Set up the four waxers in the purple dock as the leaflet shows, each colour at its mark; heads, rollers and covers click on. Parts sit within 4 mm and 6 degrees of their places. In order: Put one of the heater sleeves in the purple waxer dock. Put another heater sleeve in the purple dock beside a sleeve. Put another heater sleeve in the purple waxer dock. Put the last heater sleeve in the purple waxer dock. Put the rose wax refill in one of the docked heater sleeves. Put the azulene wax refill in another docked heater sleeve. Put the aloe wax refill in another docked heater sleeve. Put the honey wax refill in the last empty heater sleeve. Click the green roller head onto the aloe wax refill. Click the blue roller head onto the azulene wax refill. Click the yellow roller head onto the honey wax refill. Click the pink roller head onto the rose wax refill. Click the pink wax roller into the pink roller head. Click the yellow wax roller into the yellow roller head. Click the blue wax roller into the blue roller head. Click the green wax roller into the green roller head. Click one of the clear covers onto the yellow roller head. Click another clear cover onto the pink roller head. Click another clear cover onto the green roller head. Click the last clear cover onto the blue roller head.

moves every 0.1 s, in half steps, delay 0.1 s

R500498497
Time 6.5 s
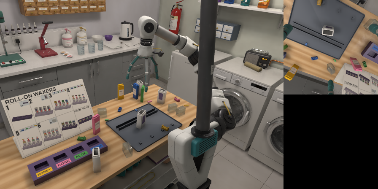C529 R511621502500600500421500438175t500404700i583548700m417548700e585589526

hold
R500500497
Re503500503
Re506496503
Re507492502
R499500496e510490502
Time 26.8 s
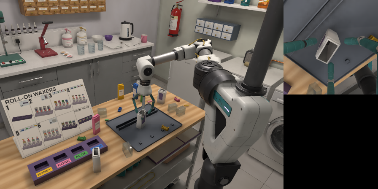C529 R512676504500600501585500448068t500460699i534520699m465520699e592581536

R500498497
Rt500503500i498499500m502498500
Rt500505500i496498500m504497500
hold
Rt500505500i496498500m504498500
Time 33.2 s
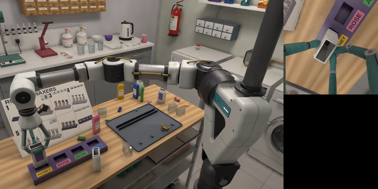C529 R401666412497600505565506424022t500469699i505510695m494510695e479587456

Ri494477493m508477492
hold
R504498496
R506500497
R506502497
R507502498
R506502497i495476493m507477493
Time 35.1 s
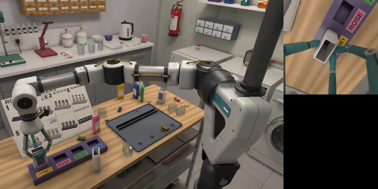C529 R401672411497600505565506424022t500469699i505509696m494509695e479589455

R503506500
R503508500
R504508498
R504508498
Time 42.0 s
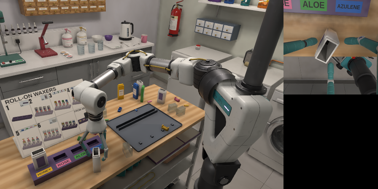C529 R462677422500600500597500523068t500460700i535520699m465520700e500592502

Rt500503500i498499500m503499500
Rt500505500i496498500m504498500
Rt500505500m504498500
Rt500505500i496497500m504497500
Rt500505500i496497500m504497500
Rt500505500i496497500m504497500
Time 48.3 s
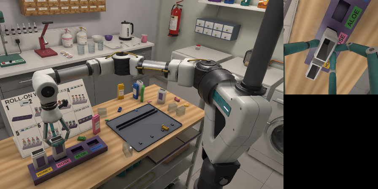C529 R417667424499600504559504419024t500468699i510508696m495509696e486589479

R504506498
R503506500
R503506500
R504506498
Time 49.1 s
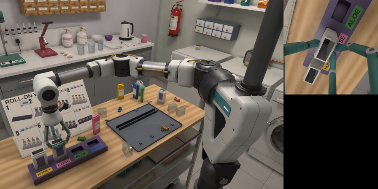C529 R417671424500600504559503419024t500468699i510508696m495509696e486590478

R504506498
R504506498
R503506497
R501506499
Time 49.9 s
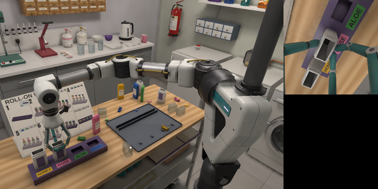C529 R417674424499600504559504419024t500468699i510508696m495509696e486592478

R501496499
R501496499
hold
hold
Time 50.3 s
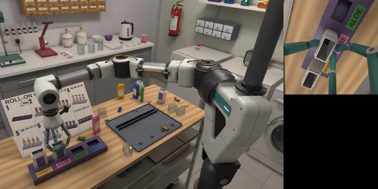C529 R417674424499600504559504419024t500468699i510508696m495509696e486592478

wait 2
Rt500525493i499489498m500484497
Rt500507498i500496499m500495499
Rt500499500i501500500m499500500
Rt500499500i502500500m498501500
Rt500499500i502501500
Rt500499500i503501500m497501500
Rt500494500i510504501m490503501
Rt500487501i519509503m474510503
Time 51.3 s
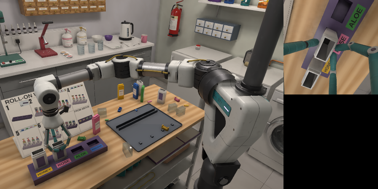C529 R417674424499600504559503419031t500464699i513510696m493511696e486592478

Rt500490501i518509503m476509503
Rt500497500i512506502
Rt500503500m494501501
Rt500504500i502501501
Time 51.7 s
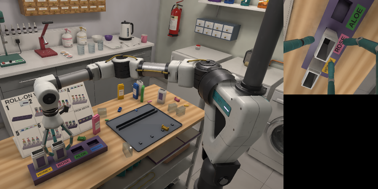C529 R417674424499600504559504419068t500454699i532519699m468520699e486592478

Rt500504500
Rt500504500
hold
Rt500502500
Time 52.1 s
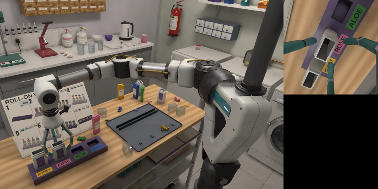C529 R417674424499600504559504419067t500459700i534520700m466519700e486592478

R504494498
R504474498
R507450504
R521426513497502500500i501500500
R537416528494504500500t500497500i503502500m497502500
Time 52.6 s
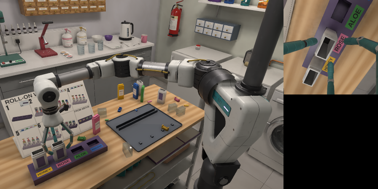C529 R417671424499600504559504419066t500460700i534520700m466519700e486590479

R558424549494506500500
R571444567496510499500
R579468582497516497500
R581486589497520497500
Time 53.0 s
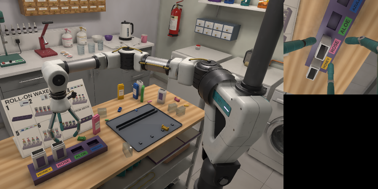C529 R426658432499600501556502417072t500458700i536521700m464521700e492585492

R583496593500522497500
R584500595500524497500
R584500595501524499500
R583500593501524499500
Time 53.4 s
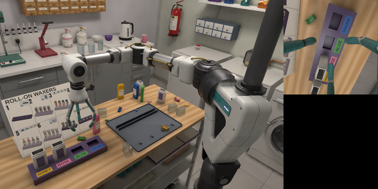C529 R441657449499600500544500410072t500458700i536521700m463521700e506585509

R581498595501524499500
R580498594500524497500
R581500595499524499500
R581500595500524500500
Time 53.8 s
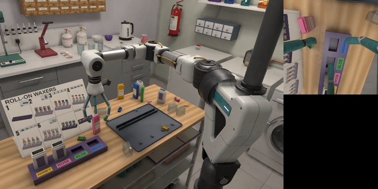C529 R455657467499600500530500405072t500458700i536521700m463521700e524585523

R583498596501524499500
R581498595501524499500
R581498595500522497500
R581500595500522500500
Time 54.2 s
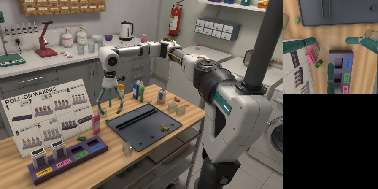C529 R470657484499600500515500401072t500458700i536521700m463521700e544583533

R581498595500524500500
R581498595500524500500e615488515
R578498592501524499500
R580498591501524499500
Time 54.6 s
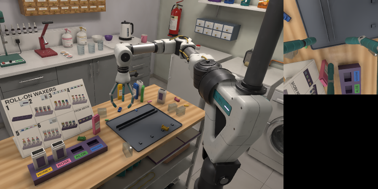C529 R485658502499600500501500400072t500458700i536521700m463521700e566579537

R581500592501524499500
R581498595500524500500
R581498595500522500500e601492486
R581498595500522500500e594496482
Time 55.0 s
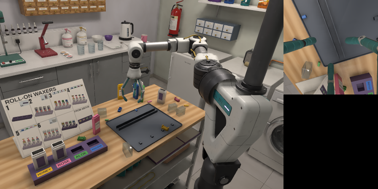C529 R499658519500600500486500401072t500458700i536521700m463521700e586577537

R581498595500524500500e585496480
R581496595501524499500e575494479
R581496595501524499500e568494478
R581498592501524499500e560496478
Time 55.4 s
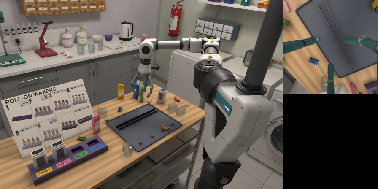C529 R514658537500600500471500404072t500458700i536521700m463521700e603576533

R581500595500524500500e554498479
R581500595500524500500e547500481
R580500596500524500500e536502484
R577502594501522499500e528504487
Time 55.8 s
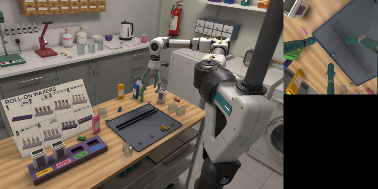C529 R529658555500600499457499410072t500458700i536521700m463521700e614575529

R570506587501518499500
R561510576503514500500
R548516560
R538518545503506500500
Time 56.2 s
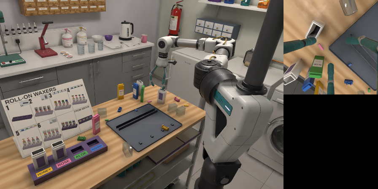C529 R542659571500600499447499415072t500458700i536521700m463521700e619575526

R526514528
R515508516
R507504507
R503502503
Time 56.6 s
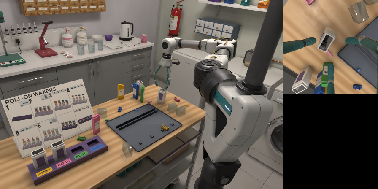C529 R548663578500600500444500417072t500458700i536521700m463521700e621576526

hold
hold
R500496497
hold
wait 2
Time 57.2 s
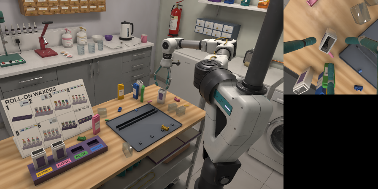C529 R548663579500600500444500417072t500458700i536521700m463521700e621576526

hold
R496498496
hold
R496498496
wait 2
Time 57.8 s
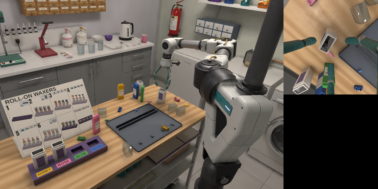C529 R548663578500600500444500417072t500458700i536521700m463521700e620576526

R497506497500498500500t500501500i498499500m502499500
R493518499t500509499i489493498m511494498e483520509
R492532500499498501500t500502500i498499500m502499500
R492542500t500508499i491494498m510494498
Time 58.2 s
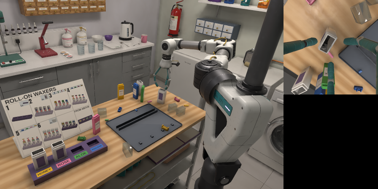C529 R547665579500600500445500416059t500463699i530518699m469518699e620577526

R496544499t500497501i505503501m496502501
R498542496
R500534497
R500528497t500499500i502501500
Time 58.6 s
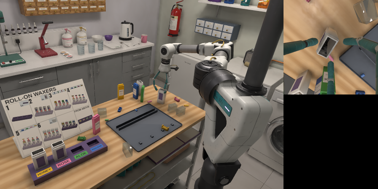C529 R547673579499600499445499416064t500461700i533519700m467519700e618580527

R499518499
R497512497
hold
R498502496
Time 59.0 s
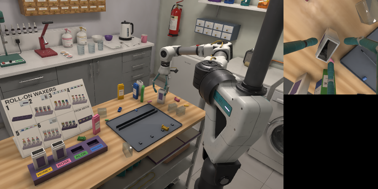C529 R546677579499600500445499416066t500461700i534520700m466519700e618581527

hold
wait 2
Rt500505500i496497500m505497500
hold
Rt500506500i496498500
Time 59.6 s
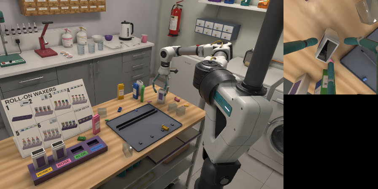C529 R546678579499600500445499416064t500462700i534519700m467519700e618581527

Rt500506500i495498500m505497500
Rt500506500i495498500m505497500
Rt500506500i496497500m505497500
Rt500501500i496497500m505497500
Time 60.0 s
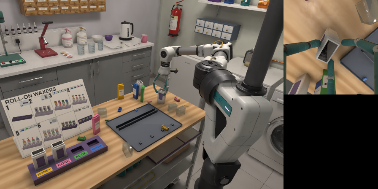C529 R546678579499600500445499416049t500470700i527516700m474515700e618581527

Ri496497500m500499500
Ri495497499
Ri495497499
Ri495497500
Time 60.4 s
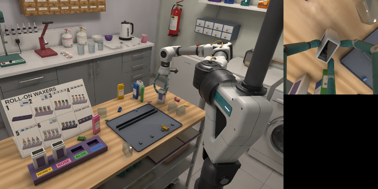C529 R546678579499600500445499416045t500469700i523514700m475514700e618581527

hold
Rt500508498i494496498m508495498
Rt500518495i482488493m521488493
Rt500528491i470481487m532481487
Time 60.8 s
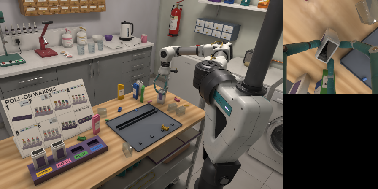C529 R546678579499600500445499416040t500470700i520514699m478513699e618581527

Rt500530490i470478486m528481488
Rt500533489i478478488m520480490
Rt500531490i483480490m519481490
hold
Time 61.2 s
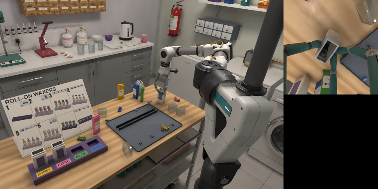C529 R546678579499600500445499416024t500472699i505512695m493512696e618581527

Rm518480490
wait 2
R500476494i485479490m516479490e494504503
R498452493e500496500
R493426481e500484500
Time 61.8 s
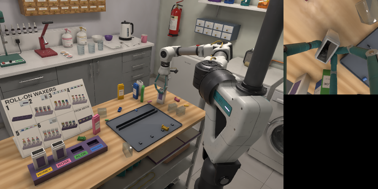C529 R546677579499600500445499416024t500471699i505512695m494512695e618581527

R485414465500498500500i485478490m515478490e501476499
R473418441499494499500e501476499
R461434421499490499500e496482502
R447460409499482499500i486477491e485490508
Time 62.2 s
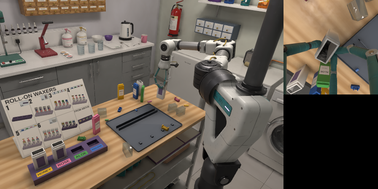C529 R544663574499600500446499416024t500471699i505512695m494512695e620577526

R438480404500476500500e475496513
R431492400500470500500m514477491e465500517
R430494399500470500500e457504521
R428496398500468500500e450506522
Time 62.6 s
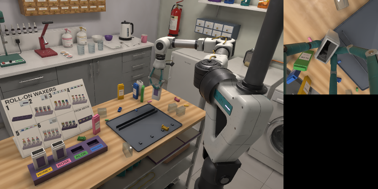C529 R534659557500600500458500409024t500471699i505512696m494512695e618575527

R428498398500468500500i488477491e446506524
R429498396499468499500e439506526
R429496396499468499500e433506526
R432498396497468500500e428508524
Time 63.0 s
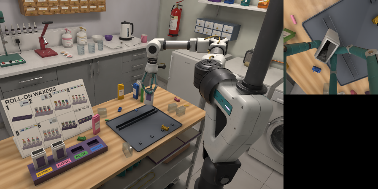C529 R521658539500600500477500403024t500471699i505511696m494511696e609575531

R432498396499468501500i488477491m513477491e422510521
R432496396499468501500e417510520
R434496397500466500500e410510519
R432496399500468500500e405510516
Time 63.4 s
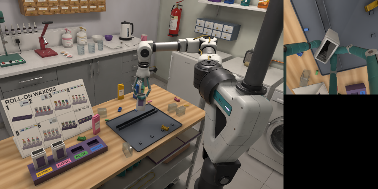C529 R508659521500600500498500400023t500471699i505511696m494511696e595577535

R432498399500468500500i489476491m512477491e399512511
R432498399499468501500
R434498397500468500500
R434496397500468500500i490477492m511477492
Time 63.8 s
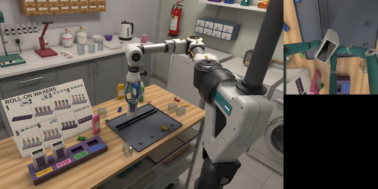C529 R495659503500600500518500402023t500470699i505511696m494511695e576579538

R435496396500468500500
R434496397499468501500
R431496400500470503500
R426498406501474501500i491476492m510476492e385510466
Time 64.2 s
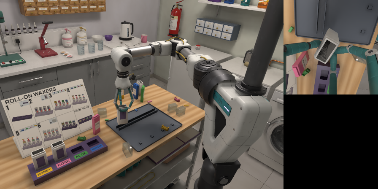C529 R483658485501600500538500407023t500470699i505511696m494511696e554582536

R422500411503478503500e385508458
R418500415503480503500
R416500417502482504500m508477492
R415498418502484504500
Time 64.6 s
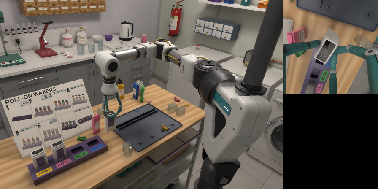C529 R468659469500600501551501414023t500470699i505510696m495510696e532584528

R414500417502484504500
R415500418504484504500
R418502418504484504500i492477492m508476492
R425508425502486504500
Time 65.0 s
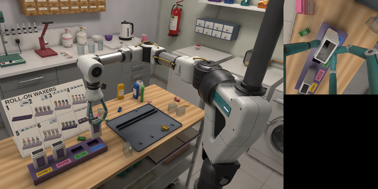C529 R451660454499600503560503420023t500470699i505510696m494510696e513585516

R433516434502490504500
R448522450
R461522462i493477493m507476492
R475518474
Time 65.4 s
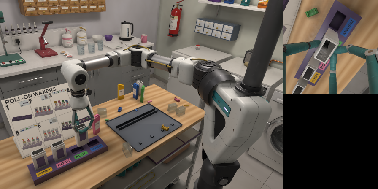C529 R438663442497600504565505424023t500469699i505510696m494510696e501587504

R485512484
R492506490
R498502493t500534489i494477493m506476492
R500500494
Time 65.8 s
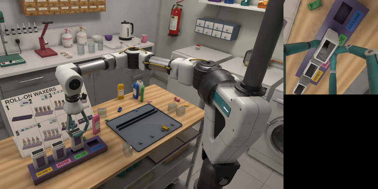C529 R434666439497600504565505424023t500469699i505510696m494510696e498589500

hold
Ri495477493m505476492
R503496500
hold
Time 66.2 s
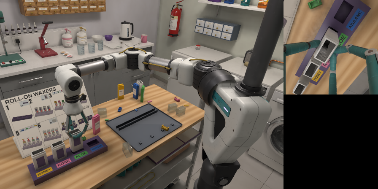C529 R434666438497600504565505424023t500469699i505510695m494510695e498589499

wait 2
R504496498
R507496498
hold
Ri496476494m505476493
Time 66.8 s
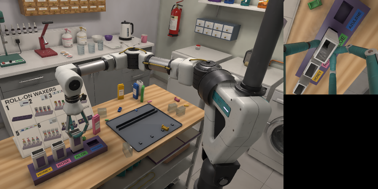C529 R434666438496600504565505424023t500469699i505510695m494509695e498589500

hold
hold
hold
R501498499501500499500
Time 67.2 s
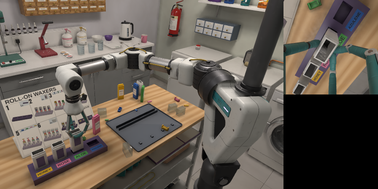C529 R434666438496600504565505424023t500469699i505509696m494509695e498589500

R501502499
R500504500
R501504501
R503504500
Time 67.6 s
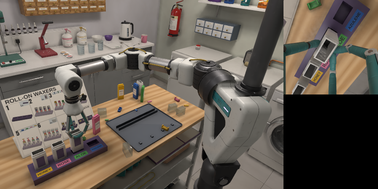C529 R434667439497600504565505424023t500469699i505509696m494509695e498589499

R504504498
R503506497
R501506499
R501508499
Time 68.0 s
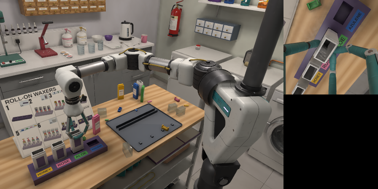C529 R434668439497600504565505424023t500469699i505509696m494509695e498590499

R501506499
R504506498
R503506500
R503508500
